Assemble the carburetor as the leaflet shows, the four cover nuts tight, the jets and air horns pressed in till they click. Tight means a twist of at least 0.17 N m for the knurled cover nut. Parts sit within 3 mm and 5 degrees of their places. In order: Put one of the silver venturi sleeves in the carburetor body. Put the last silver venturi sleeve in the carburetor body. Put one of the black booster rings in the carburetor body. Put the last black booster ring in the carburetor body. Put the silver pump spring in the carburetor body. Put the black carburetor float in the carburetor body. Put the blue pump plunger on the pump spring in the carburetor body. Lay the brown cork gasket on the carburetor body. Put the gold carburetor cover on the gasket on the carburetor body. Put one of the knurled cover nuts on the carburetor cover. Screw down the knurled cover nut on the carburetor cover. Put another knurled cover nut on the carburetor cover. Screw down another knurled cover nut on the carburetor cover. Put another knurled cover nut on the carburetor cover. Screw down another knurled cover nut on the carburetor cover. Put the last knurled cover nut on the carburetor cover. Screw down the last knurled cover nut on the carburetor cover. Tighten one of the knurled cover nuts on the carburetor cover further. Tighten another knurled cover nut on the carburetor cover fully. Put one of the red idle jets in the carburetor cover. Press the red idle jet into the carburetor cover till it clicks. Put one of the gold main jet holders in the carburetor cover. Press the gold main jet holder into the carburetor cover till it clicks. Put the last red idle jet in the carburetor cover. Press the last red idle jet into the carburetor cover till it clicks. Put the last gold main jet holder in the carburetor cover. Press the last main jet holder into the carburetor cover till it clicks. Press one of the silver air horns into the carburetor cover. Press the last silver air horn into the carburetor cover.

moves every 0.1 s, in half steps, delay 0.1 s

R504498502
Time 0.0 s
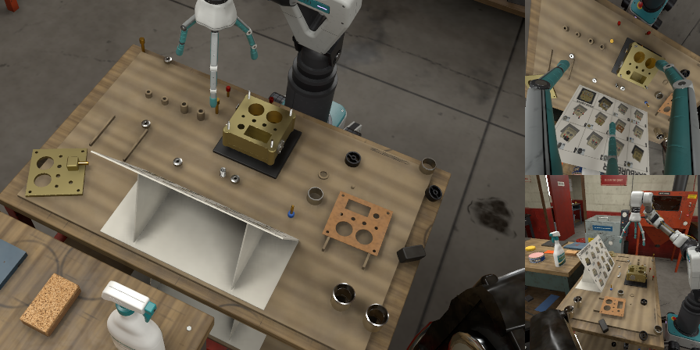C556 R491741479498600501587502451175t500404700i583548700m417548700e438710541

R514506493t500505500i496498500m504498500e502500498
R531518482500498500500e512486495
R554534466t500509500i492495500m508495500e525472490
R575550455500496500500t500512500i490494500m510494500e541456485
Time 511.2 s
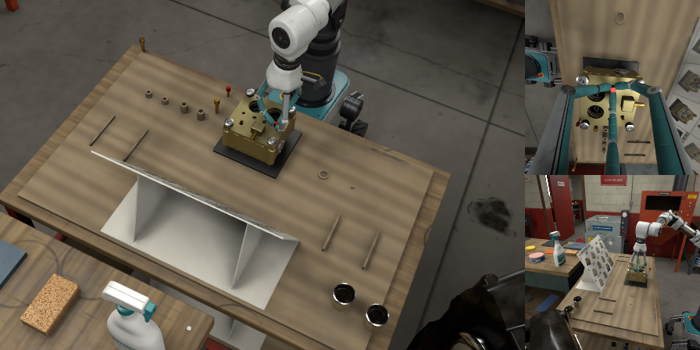C556 R528781474499600500424499435008t500491699i509505699m491506699e481704555

hold
Ri492496497
Rt500502499i497498499m503498499
R502492502t500499500i501500500m499500500
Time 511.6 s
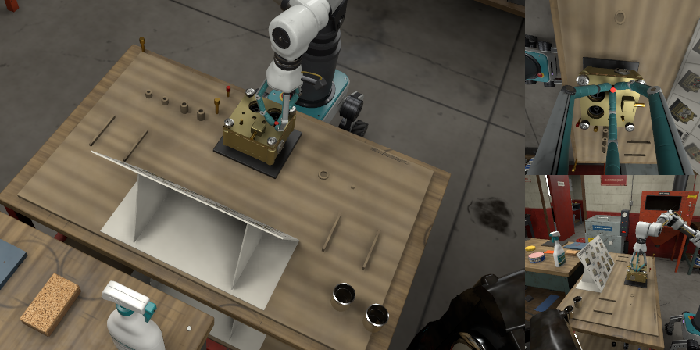C556 R528781474499600500424499435008t500491699i509506700m490506700e481704555

R502484502m499500500
R502478502t500498500i501501500m499501500
R502476500t500501500i498499499m501499499
R500482498502498498500t500506498i492496497m507495497
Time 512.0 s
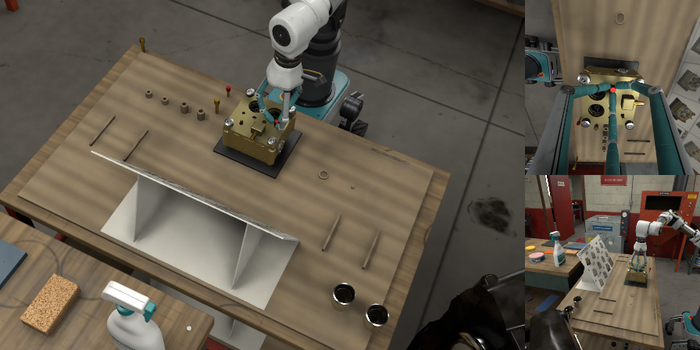C556 R528779474499600500424499435011t500489699i511506700m489507700e481704556

R500490498506498496500t500510497i487492495m513492495
Rt500512496i484491494m516491494
Rt500511496i485491494
R502502502
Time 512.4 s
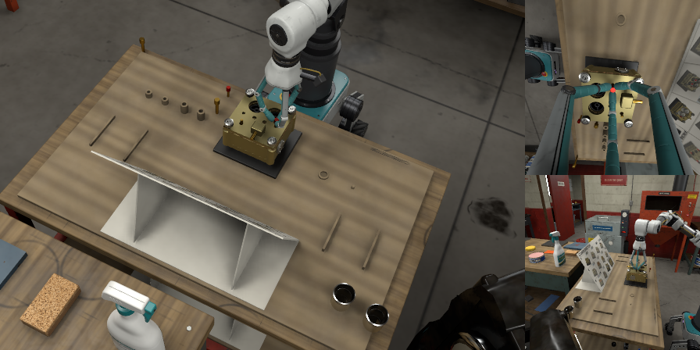C556 R528778474501600502424502435007t500491699i509505699m491506699e481705555

R504506502
R502510502
R502510500
R502508500
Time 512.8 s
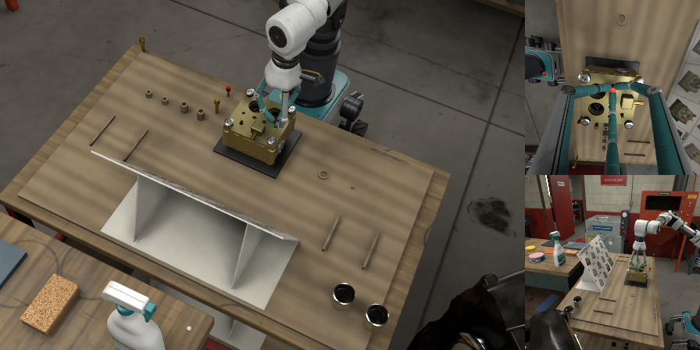C556 R528779474501600502424502435007t500491699i509505699m491506699e481705555

R502508500
R502508502
R502508502
R502506502
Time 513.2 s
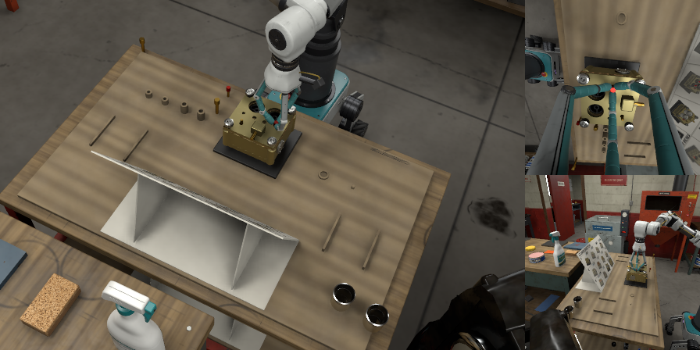C556 R528781474501600502424502435007t500491699i509505699m491506699e480706554

hold
hold
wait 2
Rt500505498i492496497m508496497
Rt500499500i500500501m500500501
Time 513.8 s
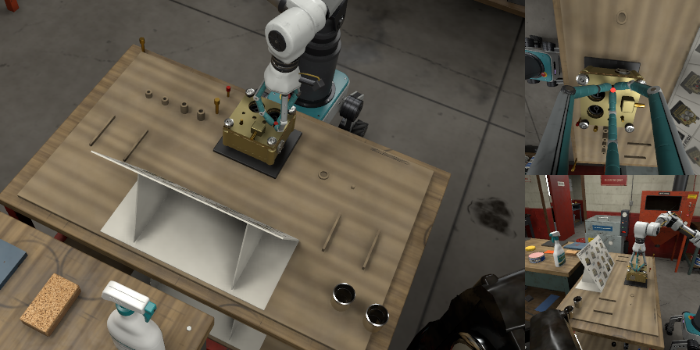C556 R528781474501600502424502435007t500491699i509505699m491506699e480706554

Ri501500500m499500500
Rt500499500i501501500m499501500
Rt500498500i501501499m498501499
Rt500497500i502501500
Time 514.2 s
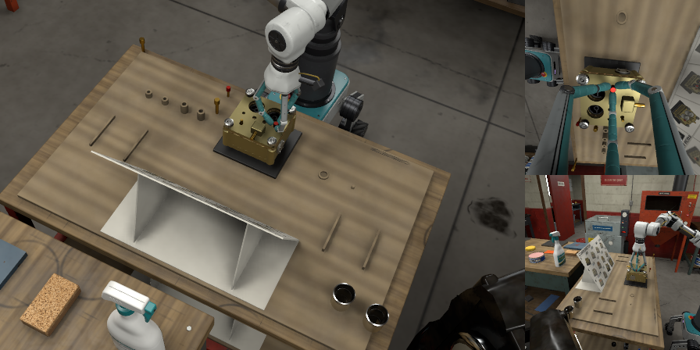C556 R528781474501600502424502435012t500489699i511506699m489507699e480706554

Rt500497500i503502500m497501500
Rt500497500m498501500
Rt500497500
hold
R504494500
R502484500m499500501e506496502
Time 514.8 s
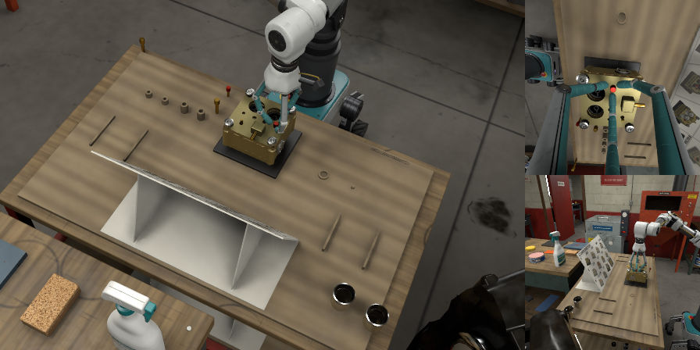C556 R528781474501600502424502435019t500484699i514508700m486508699e480706554

R502476502
R502472502
R504474502
R504482502
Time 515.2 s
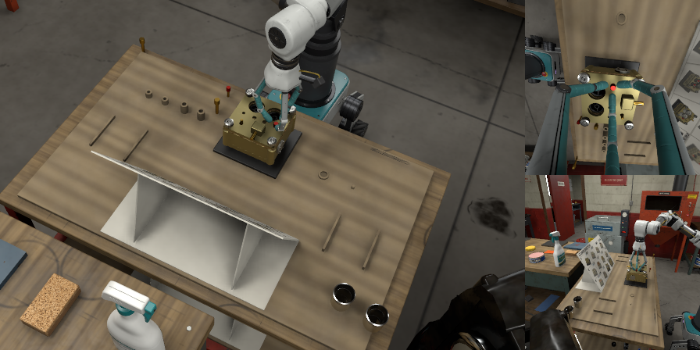C556 R527778474501600502424502435020t500484699i514508700m485508700e481704555

hold
hold
Rt500504501i496498500m505497500
hold
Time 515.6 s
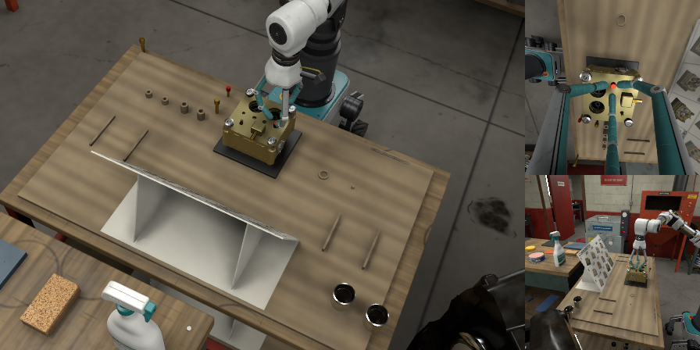C556 R528777474501600502424502435018t500485699i513508700m486507700e481704555

Rt500504500i496498500m505497499
Rt500506500i496497500m505497500
Rt500506500i496497500m505498500
Rt500505500i496497500m504498500
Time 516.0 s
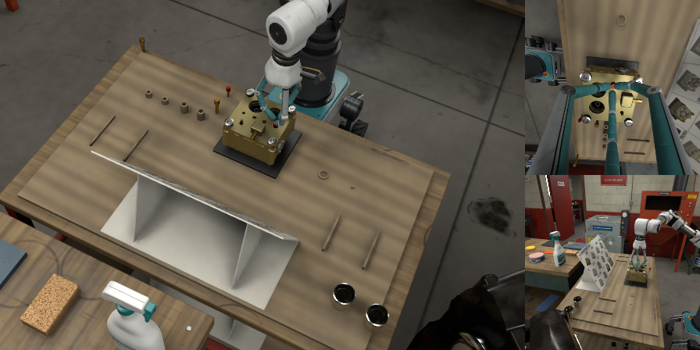C556 R528777474501600502424502435003t500492700i508504700m493504700e481704555

Rt500505500i495498500m505498500
Rt500502499i499500499m502499499
Rt500507498i493496497m508495497
Rt500511496i487492495m513492494
Rt500514495i483490493m517489492
hold
Rm517490492
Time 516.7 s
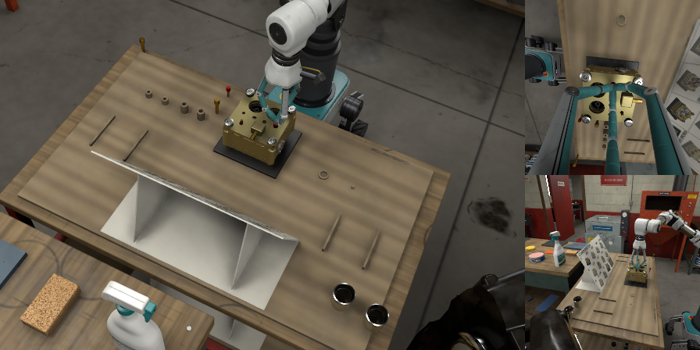C556 R528777474501600502424502435000t500496700i505503700m496503700e481704555

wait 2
R502500500
R502504500
R500506500
R502506500
R502506500
R504508500
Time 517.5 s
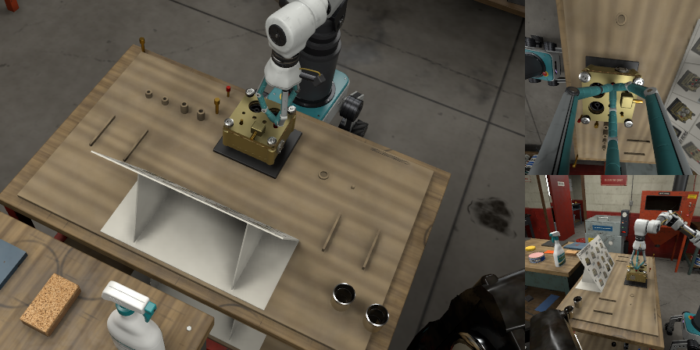C556 R527778474501600502424502435000t500496700i505503700m496503700e481705555

R504508500
R502508500
R502510502
R502512502
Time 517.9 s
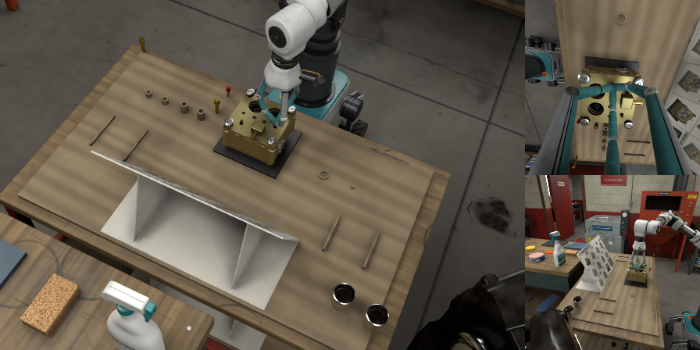C556 R527779474501600502424502435000t500496700i505503699m496503699e481705555

R502514502
R502516502
Ri484491493
hold
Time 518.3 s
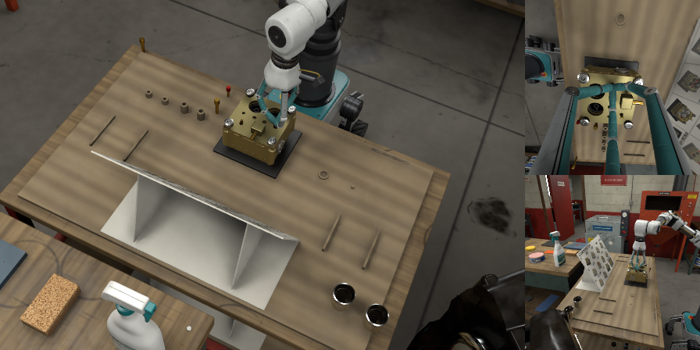C556 R527779474501600501424502435000t500496700i505502699m496503699e481705555

Rt500510496i489494495m511493495
Rt500508497i491495497m509494497
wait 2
R498496504t500509496i489494496m511493496
R493478511t500511496i488493495m512492495
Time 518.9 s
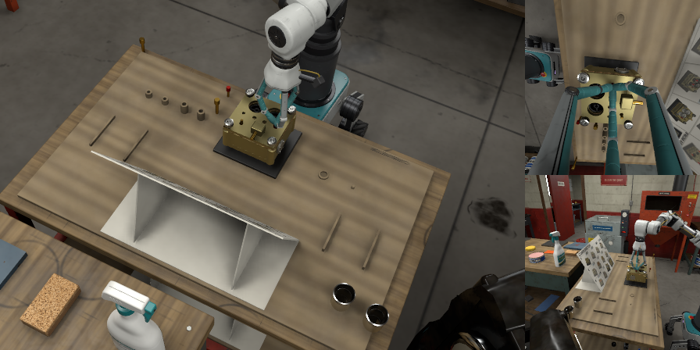C556 R527779474501600502424502435000t500495700i505502699m497503699e481706555

R472464526502498500500t500512496i486492495m513491495e476480526
R451454545500496500500t500513495i485491493m515490493
R428460565t500513495i484491493m517490493
R413478574500496500500m517490492
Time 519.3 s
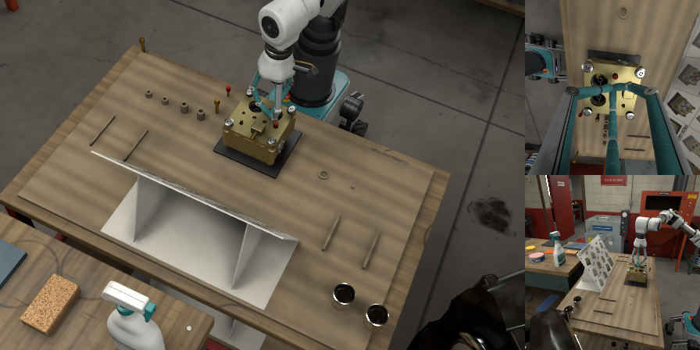C556 R521773480501600502425502434000t500496699i505503699m496503700e474702561

R401496577500496500500e405494574
R399510579500496500500m516490492e407500576
R405526578502496500500t500509496i488493495m512492494e411510574
R413538572502496500500t500502499i496498498m504497498e418520566
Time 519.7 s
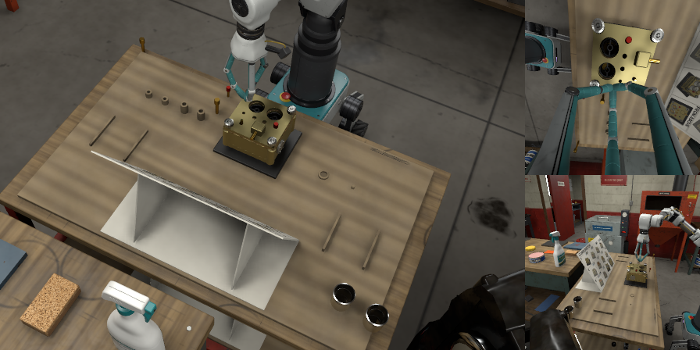C556 R505774492501600501427502432000t500496699i505503699m496503700e459701573

R424550563502496500500t500492500i506503500m493503500e426526561
R437558552502496500500t500497500i502501500m497501500
R454562539500496500500t500493500i506503500m494503500
R468560526500496502500t500497500i503502500m497502500
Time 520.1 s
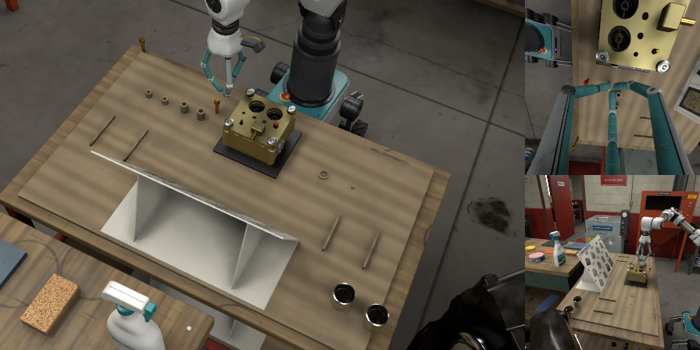C556 R493783500502600502428503430007t500490699i509505699m491505700e448704582

R483552517500496500500t500492500i507504500m493504500
R493542511t500490500i509505500m491505500
R500526506
R502514502
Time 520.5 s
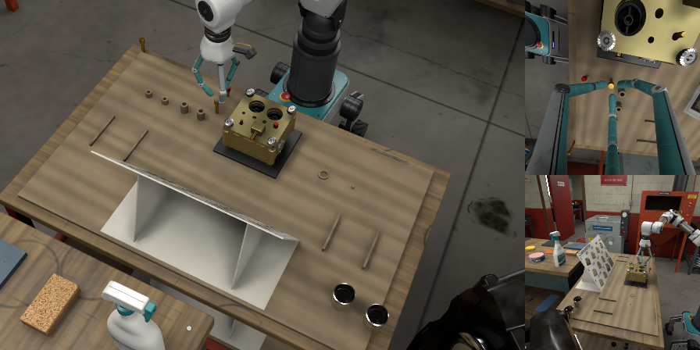C556 R491791503502600502429503429029t500478699i518510699m482510700e445708583

hold
hold
hold
hold
hold
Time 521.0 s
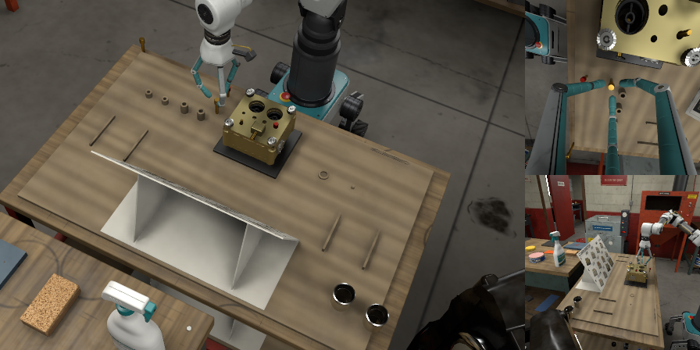C556 R491791503502600502429503429032t500478699i520511699m481511700e445708583

R500502504
R499506508500500502500
R499512508
R500516506t500502500i498500500m501499500
R500520502t500504499i495498499m505497498
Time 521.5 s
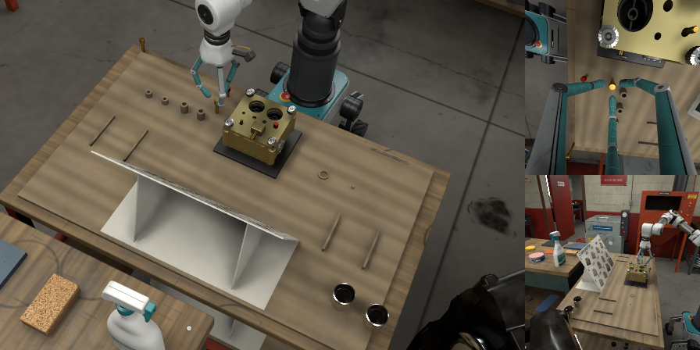C556 R490793504501600502429502429031t500478699i519511699m481511700e444709583

R502520500t500501500i499500500m501499500
Re498508496
Rm498501501
hold
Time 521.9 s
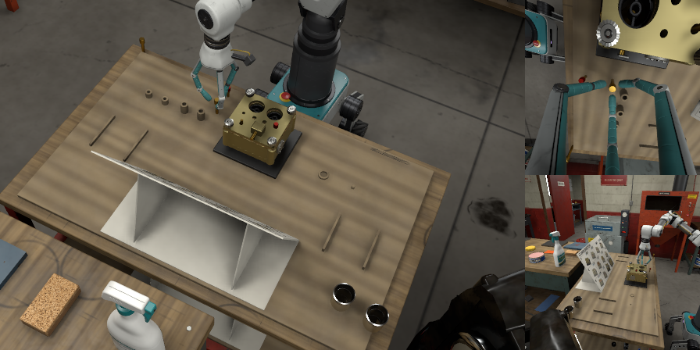C556 R490796504501600502429502429028t500479699i518511699m482510699e444710583

Rt500502500i499499500m502499500
R502498502t500503499i497498499m504498499
Rt500507498i491495497m510495497
Rt500499500i501500500m501500500
R502498502t500502500i498498500m503498499
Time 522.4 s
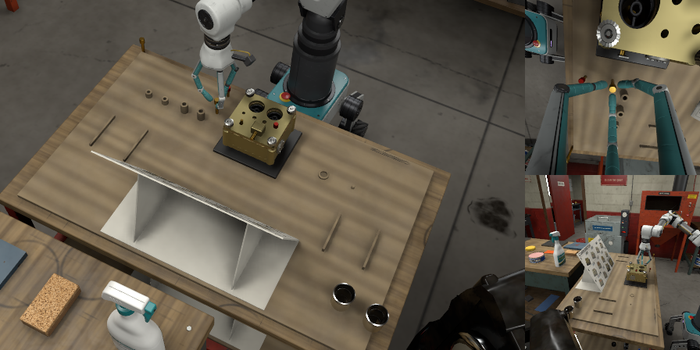C556 R490796504501600502429502429015t500484698i512507697m489506698e444710583

Rt500499502i502501502m498501502
Rt500502501i498499501m502499501
Rt500503501i498499501m502499501
Rt500505500i496498500m504498500
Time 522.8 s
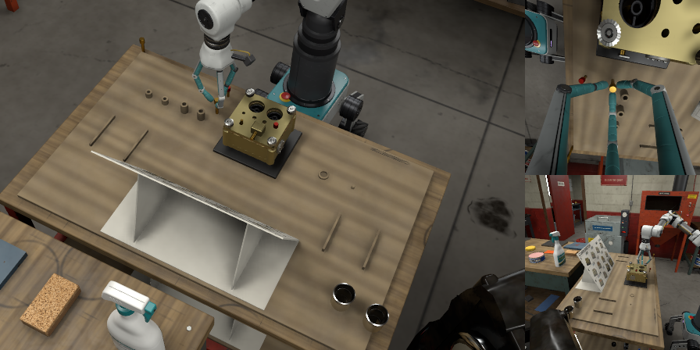C556 R490796504501600502429502429015t500485700i513507699m489506699e444710583

Rt500505500i496498500m504498500
Rt500501500i499500500m501500500
Rt500505498i494497498m505496498
Rt500509496i489493495m511493495
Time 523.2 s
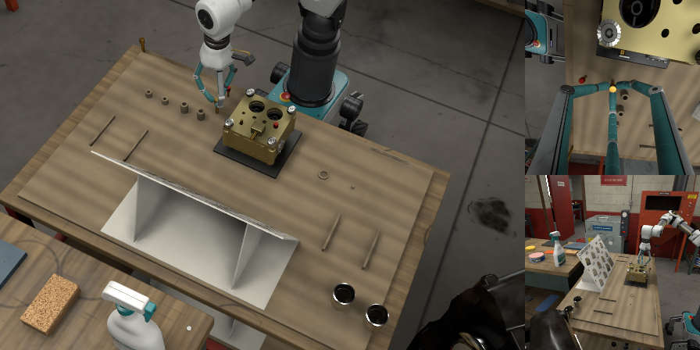C556 R490796504501600502429502429012t500488700i512507700m490506700e444710583

Rt500508497
hold
Rm510494496
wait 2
R502472500500494500500
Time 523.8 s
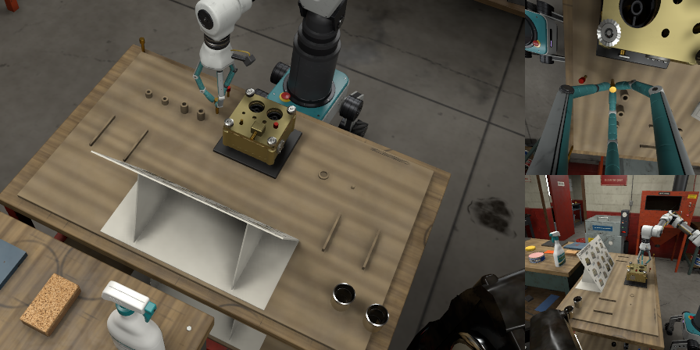C556 R490796504501600502429502429010t500489699i511507699m491505699e444710583

R506446500500490500500
R514410493500486500500e518470503
R523390484500482500500e530462494
R542380465500480500500e546460475
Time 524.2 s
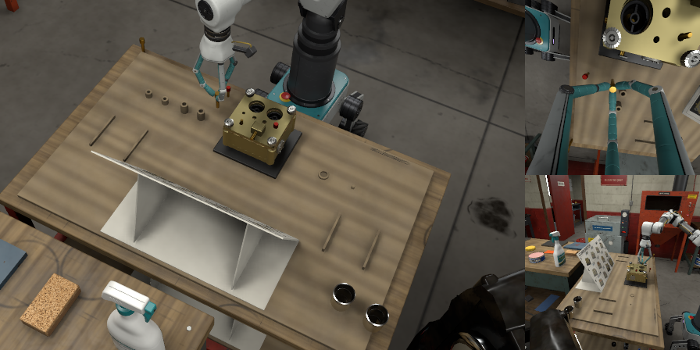C556 R491785503501600502434502425010t500489699i511507699m491505699e446706584

R559382448500480500500e565464450
R578396431502480500500e582472430
R591414418502480500500e595480418
R599438415500478500500
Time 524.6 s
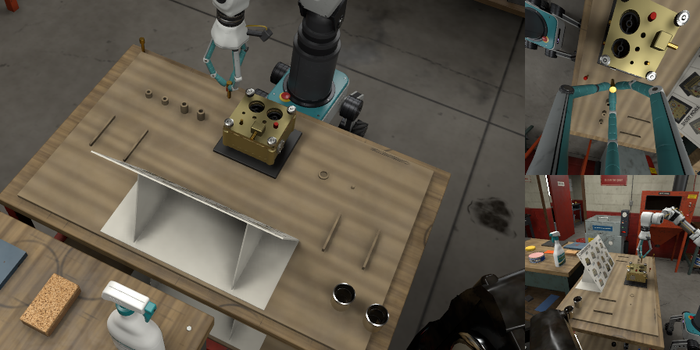C556 R502768493501600503443503418010t500489699i511507699m491505699e458700575

R599462419500478500500
R587484428498480500500
R572500439498480500500
R551512459498484500500
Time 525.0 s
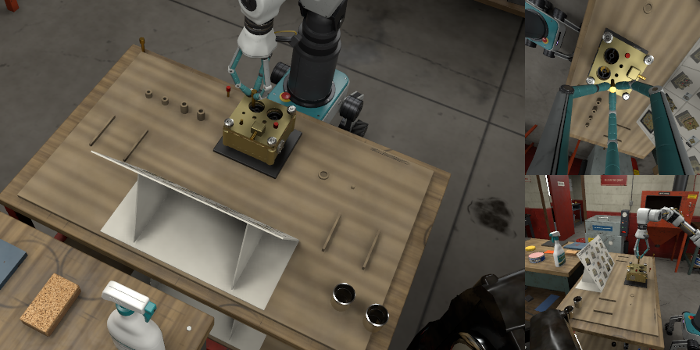C556 R516764481501600503453503412010t500489699i511506699m491505699e472701562

R532518474498486500500
hold
R510508495m511495496
hold
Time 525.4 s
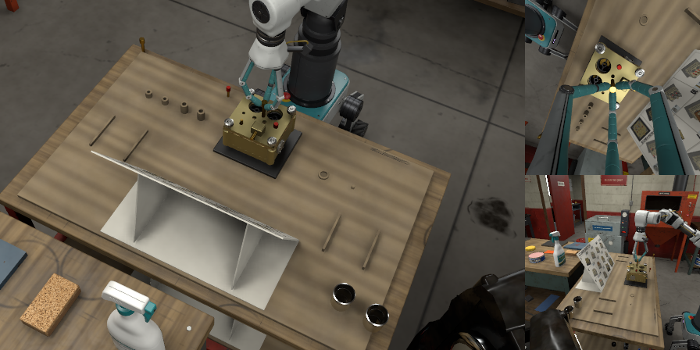C556 R519767477501600502458503409010t500489699i511506699m491505699e475703559

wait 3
R502498502
hold
hold
R504500502500500502500
R506504502
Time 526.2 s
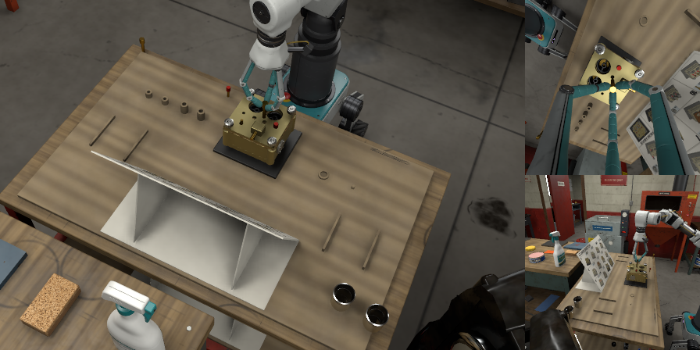C556 R520767478501600502458502409010t500489699i511506699m491506699e475704559

R506510504e504500498
R506512504
R504512504
R504512502
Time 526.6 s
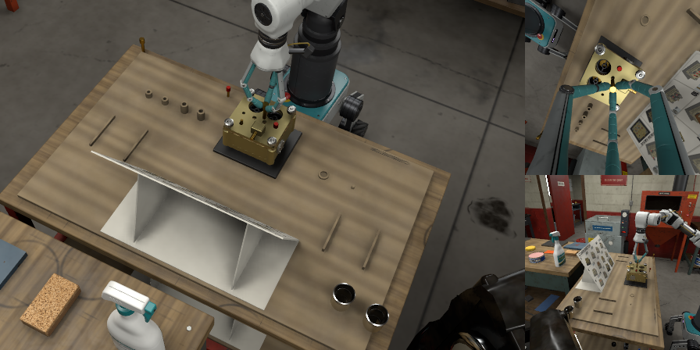C556 R520768478500600502458502409010t500489699i511506699m491506699e475703559

R502514502
R502514500
R502514500
R502512500
